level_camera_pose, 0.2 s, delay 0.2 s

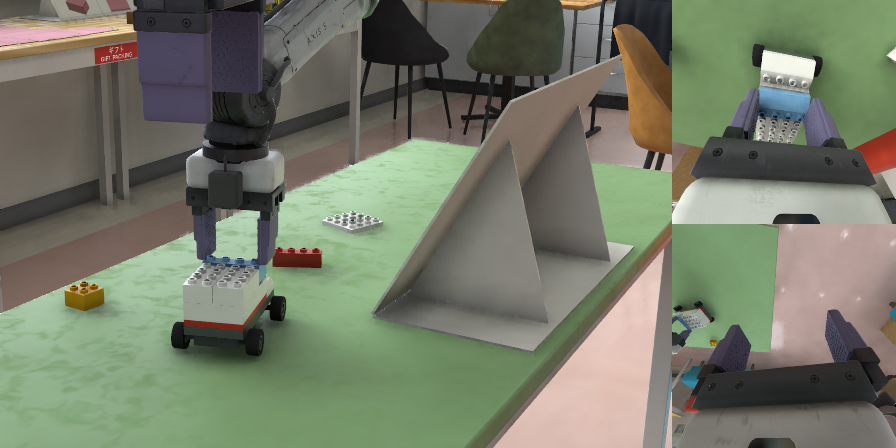R -76 106 633, 0 100 0, -20 0 -98, 94. L -103 359 1088, -1 100 0, 98 0 -20, 57. Base. Camera 1151, 0 29 96, 100 -2 0
R481527408500600500480500402094 L474590522499600500598500480057 B500500500

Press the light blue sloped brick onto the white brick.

L473591522500600500598500481051
